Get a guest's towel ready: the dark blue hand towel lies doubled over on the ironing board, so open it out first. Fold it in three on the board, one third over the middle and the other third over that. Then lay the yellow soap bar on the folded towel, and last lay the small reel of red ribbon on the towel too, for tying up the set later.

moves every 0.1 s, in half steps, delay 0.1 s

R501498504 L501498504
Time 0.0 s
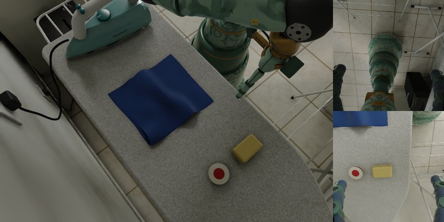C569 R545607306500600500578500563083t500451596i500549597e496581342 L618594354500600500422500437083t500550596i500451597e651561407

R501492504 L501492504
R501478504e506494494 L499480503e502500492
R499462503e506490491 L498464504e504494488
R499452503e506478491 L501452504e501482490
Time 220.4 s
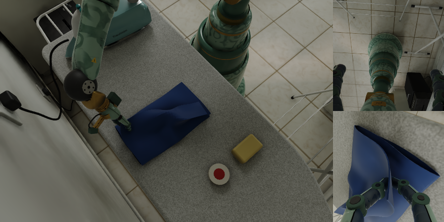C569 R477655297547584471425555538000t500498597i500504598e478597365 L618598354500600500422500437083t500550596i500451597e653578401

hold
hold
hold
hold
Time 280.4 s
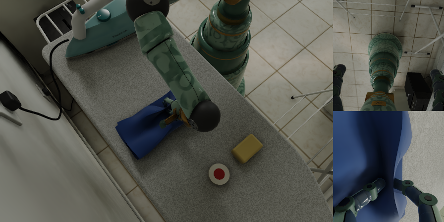C569 R503658312456580542452440564004t500491596i500506595e492600345 L618598354500600500422500437083t500550596i500451597e653578401

R520468487500502500500
R523464485495502496500
R523464487486500490500i500501501
R521464491478500485500
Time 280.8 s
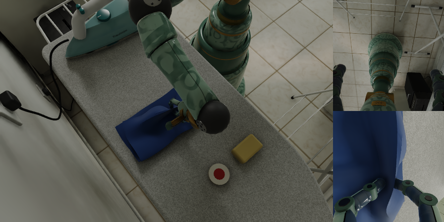C569 R507651308460583538451445567004t500491596i500507596e493600344 L618598353500600500422500437083t500550596i500451597e653578401

R522466493475500483500t500499501
R521468496474500481500
R520468494472502480500
R520470494474502481500t500501500
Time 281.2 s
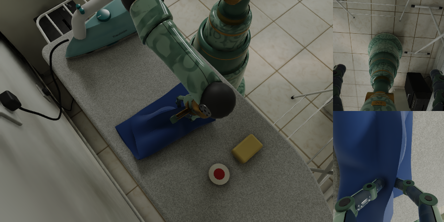C569 R512644306472594521445467576006t500490597i500508597e489593348 L618598354500600500422500437083t500550596i500451597e653578401

R518474495477500484500i500499500
R512484500486500490500
R504492502
Rt500501500
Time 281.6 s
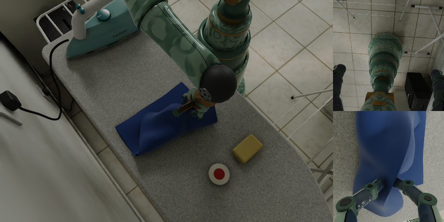C569 R515641304480597511443480579005t500491596i500507597e487589351 L618598354500600500422500437083t500550596i500451597e653578401

hold
hold
Ri500499500
hold
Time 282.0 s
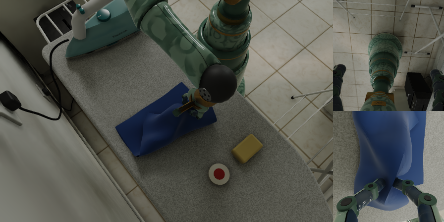C569 R515641304480597511443479579004t500492596i500507597e487589351 L618598354500600500422500437083t500550596i500451597e653578401

Rt500501500
hold
hold
Ri500499499
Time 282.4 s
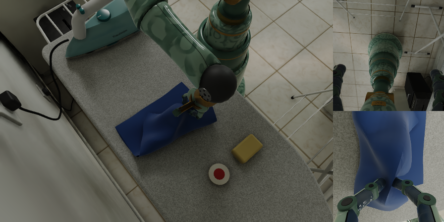C569 R515641304480597511443479579003t500492597i500507597e487589351 L618598354500600500422500437083t500550596i500451597e653578401

Rt500501499
hold
Ri500499500
Rt500501500
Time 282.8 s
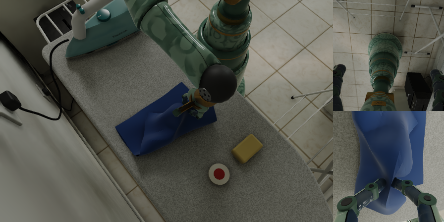C569 R515641304480597511443479579003t500493596i500506596e487589351 L618598354500600500422500437083t500550596i500451597e653578401

R498502504t500503499i500495499
R492510505502498503500t500508497i500489495
R485516510506498506500t500508496i500488494
R483520511509500506500
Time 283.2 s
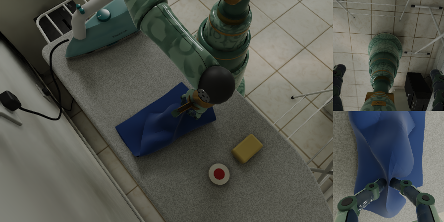C569 R513643305478597513442476578001t500493596i500505596e487590351 L618598354500600500422500437083t500550596i500451597e653578401

R482520512510500508500
R483520514510500508500
R483520514509500506500
R483520514509500506500
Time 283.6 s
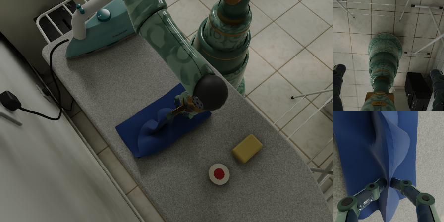C569 R509648307473594520444468576001t500493596i500505596e488591350 L618598354500600500422500437083t500550596i500451597e653578401

R483520514509500506500
R481520515507500507500
R481518515506500506500
R481516515508500504500
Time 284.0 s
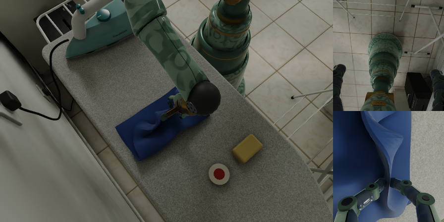C569 R505653310468591526446460574001t500493596i500505596e488591350 L618598354500600500422500437083t500550596i500451597e653578401

R484512513506500506500
R491506508
hold
hold
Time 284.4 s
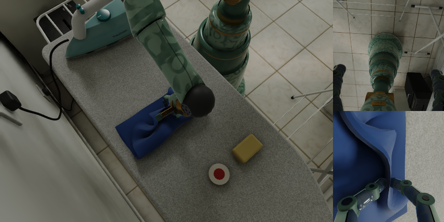C569 R503655311466590528447457573001t500493596i500505596e488591350 L618598354500600500422500437083t500550596i500451597e653578401

hold
hold
hold
hold
